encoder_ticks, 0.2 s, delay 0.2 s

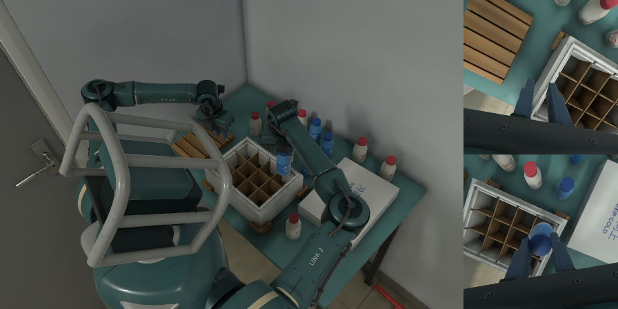R joints 88 -3 -82 69 -103 85 -146, 514 118 1005, 20 15 -97, 60 -80 0, 29. L joints 104 68 -110 108 -95 76 -123, 459 348 958, 16 5 -99, 28 -96 0, 20. Torso joints 405. Base. Camera -46 -377 1883, 39 52 -76, 73 -68 -9
3050,2010,1115,2829,876,3011,392,29,3235,2819,791,3278,962,2915,646,20,405,0,0,2048

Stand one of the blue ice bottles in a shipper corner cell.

3025,2010,1095,2828,856,2982,394,0,3235,2819,791,3278,962,2915,646,20,405,0,0,2048
